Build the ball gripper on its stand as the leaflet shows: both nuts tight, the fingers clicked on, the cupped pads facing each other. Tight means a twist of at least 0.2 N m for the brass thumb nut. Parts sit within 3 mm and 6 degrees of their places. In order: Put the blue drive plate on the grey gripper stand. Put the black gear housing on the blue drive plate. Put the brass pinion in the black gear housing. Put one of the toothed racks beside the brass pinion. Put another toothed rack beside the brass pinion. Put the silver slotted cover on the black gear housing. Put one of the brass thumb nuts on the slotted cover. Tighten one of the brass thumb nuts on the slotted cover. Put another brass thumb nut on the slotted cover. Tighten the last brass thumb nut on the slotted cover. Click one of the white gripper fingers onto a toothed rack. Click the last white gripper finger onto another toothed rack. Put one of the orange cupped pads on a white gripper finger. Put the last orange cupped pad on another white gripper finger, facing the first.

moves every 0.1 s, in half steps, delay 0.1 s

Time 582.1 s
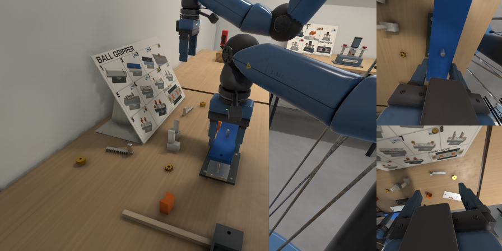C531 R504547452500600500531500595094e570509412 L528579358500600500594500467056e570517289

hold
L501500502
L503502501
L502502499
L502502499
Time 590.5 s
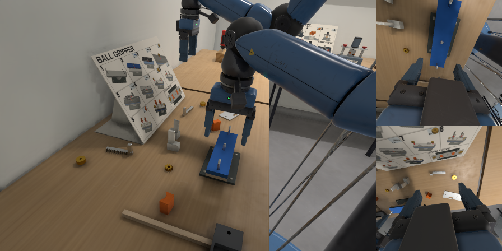C531 R504547452500600500531500595094e570509412 L528571356500600500595500468080e570517289

L500498500
hold
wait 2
L500500493
L500502486
L497502471
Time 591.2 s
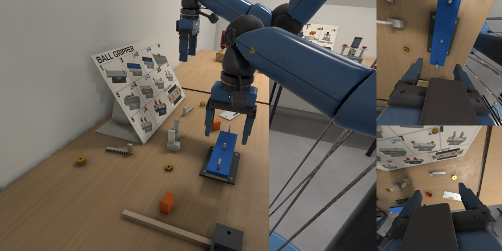C531 R504547452500600500531500595094e570509412 L528571355500600500595500468080e571517288

L494502458
L491504443
L491506432
L493506428
L494506425
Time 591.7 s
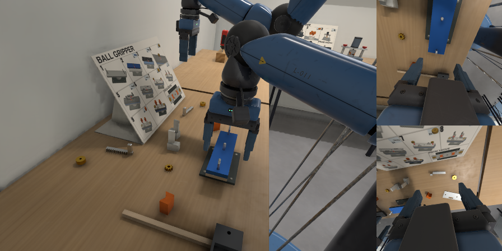C531 R504547452500600500531500595094e570509412 L526572339500600500595500468080e579516279

L491508422
L490508420
L490508423
L492510426
L493512428
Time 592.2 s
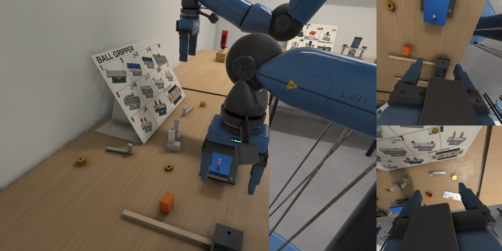C531 R504547452500600500531500595094e570509412 L524575317501600500595500468080e592513276

L492518431
L492526433
L491534436
L491542439
L491544443
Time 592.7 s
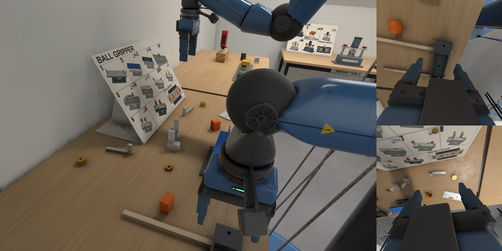C531 R504547452500600500531500595094e570509412 L522583299500600501595500468080e599512285

L492540452
L493534464
L496522476
L497512485
hold
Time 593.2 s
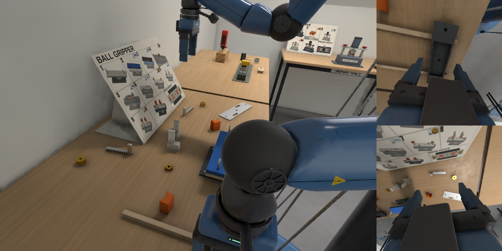C531 R504547452500600500531500595094e570509412 L520591290500600500595500468080e598513290

hold
hold
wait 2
L499502498
L499508498500500500497
L498514501
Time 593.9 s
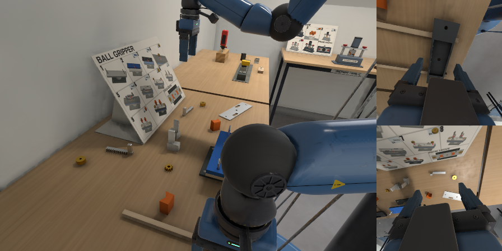C531 R504547452500600500531500595094e570509412 L520592290500600500595500468080e598513290

L500518500
L500524500500500500495
L499528498501500502492
L501526497
L502520499
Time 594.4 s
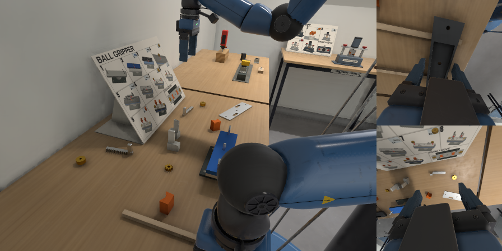C531 R504547452500600500531500595094e570509412 L520598290500600500595500468069e596513290

L498512501
L498506501
L500504500
hold
hold
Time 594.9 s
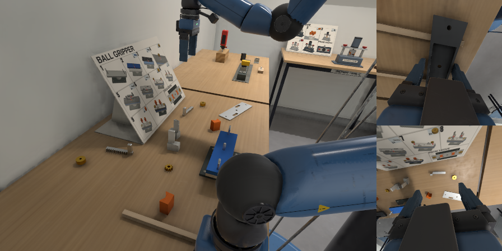C531 R504547452500600500531500595094e570509412 L520601290500600500595501468069e595514290

L500498500
L500498500500500500460
L500500500500500500460
L500500500500500500460
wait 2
L500500500500500500460
L500500500500500500490
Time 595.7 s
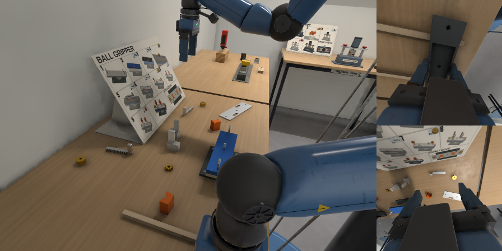C531 R504547452500600500531500595094e570509412 L520600290500600500595501468056e595514290

L500500500500500500490
L500500500500500500490
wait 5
L501492502
L501484502
L502472503
L503458505
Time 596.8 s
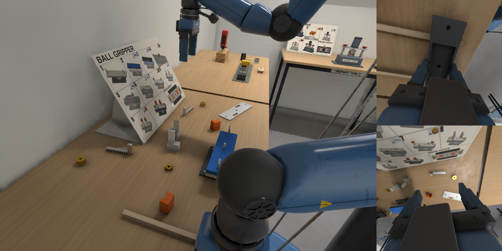C531 R504547452500600500531500595094e570509412 L520597290499600500595501468056e597513290

L503448512499502498500
L503444522
L504448538
L505456552
L505464562
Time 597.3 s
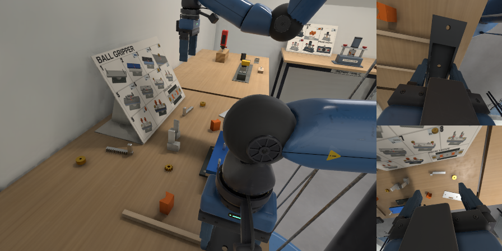C531 R504547452500600500531500595094e570509412 L521583299500600499595500467056e599512285

L506466568
L506468568
L508470567
L509480568
L510492570
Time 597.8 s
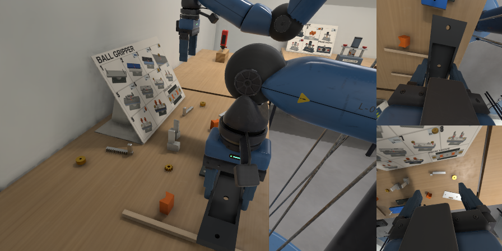C531 R504547452500600500531500595094e570509412 L523575317500600499595500467056e592514277

L511498572
L511500572
L511500572
L513502573
L510502573
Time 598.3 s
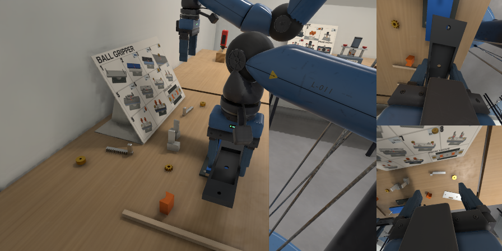C531 R504547452500600500531500595094e570509412 L526575337500600499595500467056e580516278

L509500571
L510498573
L513500573
L513504570
L513508566
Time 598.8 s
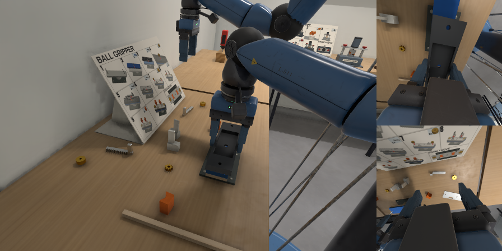C531 R504547452500600500531500595094e570509412 L529576357500600499595500467056e570517289

L512512554
L510514541
L509512528
L506508516
L503502508
